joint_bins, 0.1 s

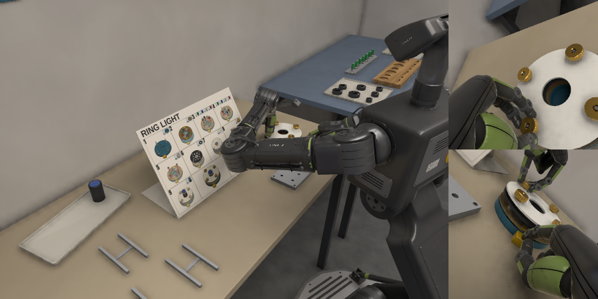R joints 52 58 -82 132 15 -46 59, 410 -97 843, 26 18 -95, 77 55 32, 0, tips 33 78 94, 29 110 122, 5 40 64, -10 38 59, -22 38 55. L joints 70 34 -70 98 61 -66 23, 535 64 904, 0 0 -100, -78 62 1, 12, tips 16 -33 124, 28 -62 125, 5 -59 124, -10 -41 57, -21 -40 52. Torso joints 381. Base. Camera -379 850 1614, 71 -44 -55, -54 -84 -2

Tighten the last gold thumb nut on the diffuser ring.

128 128 128 128 128 128 128 0 128 128 128 128 128 128 128 128 128 128 128 128 128 128 128 128 128 129 127 132 130 121 1 128 128 128 128 128 128 128 129 128 128 127 127 128 128 128 128 128 128 128
